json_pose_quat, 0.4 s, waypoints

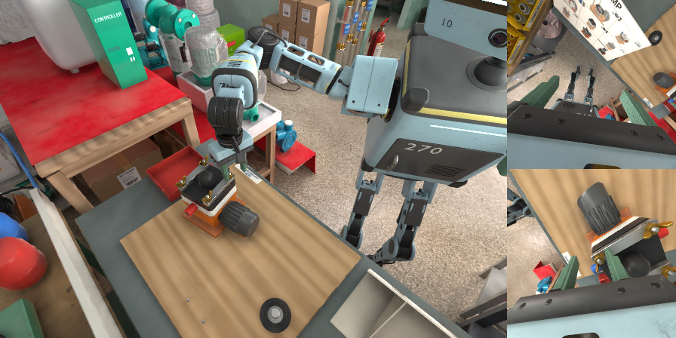R 311 -566 198, 0 1 -100, 78 -63 0, 48. L 431 -20 480, 0 0 -100, 0 -100 0, 110. Base. Camera 782 -348 772, -64 -22 -74, -28 96 -3
{"right": {"position": [0.311, -0.566, 0.198], "rotation": [0.004, -0.902, -0.431, -0.002], "gripper": 0.048}, "left": {"position": [0.431, -0.020, 0.480], "rotation": [0.001, 1.000, 0.001, 0.000], "gripper": 0.110}, "base": [0.000, 0.000, 0.000]}

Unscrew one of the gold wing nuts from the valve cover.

{"right": {"position": [0.279, -0.545, 0.198], "rotation": [0.004, -0.913, -0.408, 0.000]}, "left": {"position": [0.431, -0.021, 0.480], "rotation": [0.000, 1.000, 0.001, 0.000]}, "base": [0.001, 0.000, 0.000]}
